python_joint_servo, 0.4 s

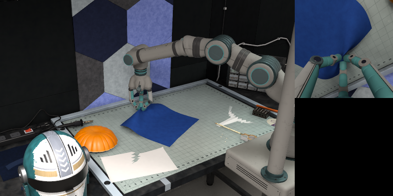R joints -27 52 8 50 0 70 2, 703 265 63, 1 0 -100, 91 41 1, 5, tips 0 -18 177, 8 4 179, -9 3 179. Camera -660 1103 867, 76 -49 -43, -54 -84 1
arm.servo_j([-0.463, 0.905, 0.138, 0.877, -0.001, 1.215, 0.040])
arm.gripper.move(0.005)
arm.move_thumb(0.000, -0.018, 0.177)
arm.move_index(0.008, 0.004, 0.179)
arm.move_middle(-0.009, 0.003, 0.179)

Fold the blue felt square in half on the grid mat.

arm.servo_j([-0.464, 0.828, 0.148, 0.935, 0.000, 1.228, 0.041])
arm.gripper.move(0.017)
arm.move_thumb(0.000, 0.004, 0.165)
arm.move_index(-0.023, -0.013, 0.153)
arm.move_middle(0.022, -0.013, 0.153)
